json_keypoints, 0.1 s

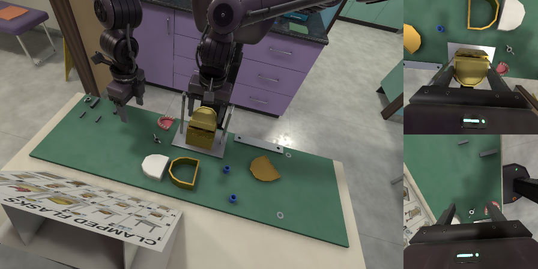R 456 -218 985, 0 1 -100, -99 12 0, 74. L 424 4 1009, 0 0 -100, 2 -100 0, 78. Base. Camera 873 47 1466, -63 -6 -77, -24 96 12
{"right": {"points": [456.7, -218.5, 1104.6, 502.9, -223.7, 984.4, 409.7, -212.0, 984.8]}, "left": {"points": [424.1, 3.5, 1129.3, 425.1, -45.2, 1009.2, 423.5, 52.5, 1009.4]}, "base": [0.0, 0.0, 0.000]}

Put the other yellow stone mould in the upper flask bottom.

{"left": {"points": [423.7, 3.7, 1126.4, 424.6, -37.8, 1006.4, 423.3, 45.2, 1006.4]}, "base": [-0.1, 0.1, 0.000]}
